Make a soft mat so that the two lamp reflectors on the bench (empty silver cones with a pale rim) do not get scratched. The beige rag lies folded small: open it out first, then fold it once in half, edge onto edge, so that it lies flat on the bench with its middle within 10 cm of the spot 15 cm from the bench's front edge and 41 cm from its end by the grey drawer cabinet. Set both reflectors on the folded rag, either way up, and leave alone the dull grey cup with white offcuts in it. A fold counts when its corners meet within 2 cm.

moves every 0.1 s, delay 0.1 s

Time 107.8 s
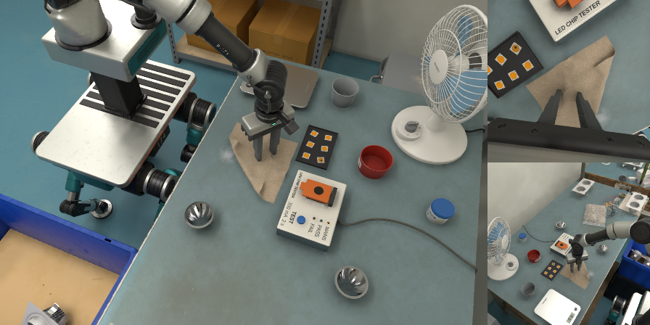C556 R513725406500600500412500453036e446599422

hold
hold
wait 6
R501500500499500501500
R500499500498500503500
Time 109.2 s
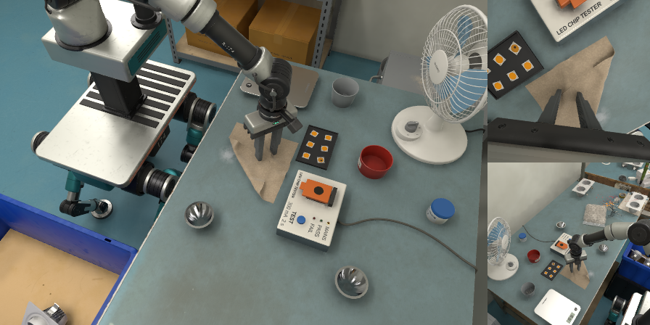C556 R513725406495600498412495453036e449600424

R497497499497501505500
R497498498497500505500
R497499498498500504500
R497499498
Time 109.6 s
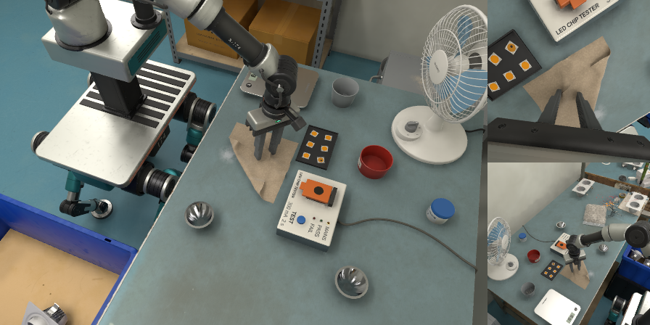C556 R513724406489599494412488454036e451601426

R496500498
R496500498
R496500498
R497500498
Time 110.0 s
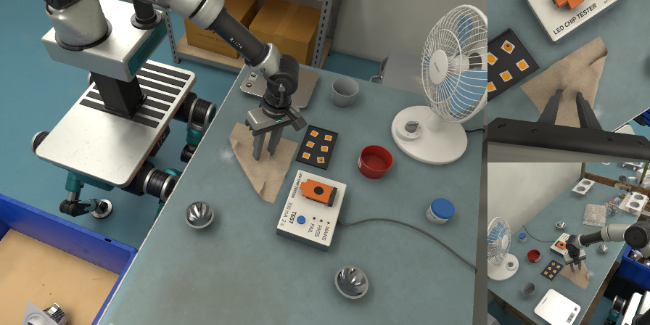C556 R512724406487599493412486454036e451601426

R498500499
hold
hold
R501500500500500500496
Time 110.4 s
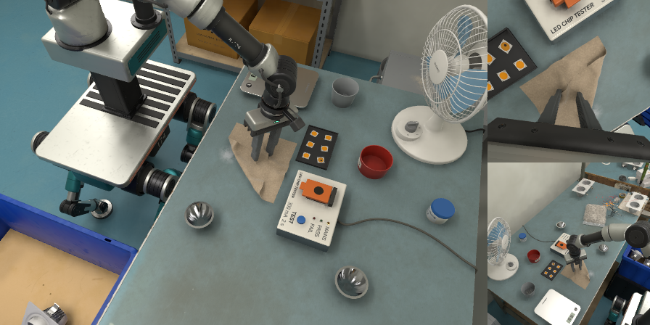C556 R511724405487599493413486454036e451600426

R502501501500500500491
R503501501
R503501501500500500495
R503501501
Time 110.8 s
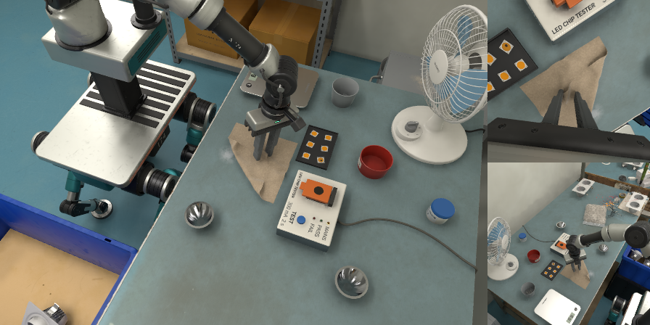C556 R511724405487599493412486454022e451601426

R502501502500500500495
R502501502
R502500501500500500495
R503500501
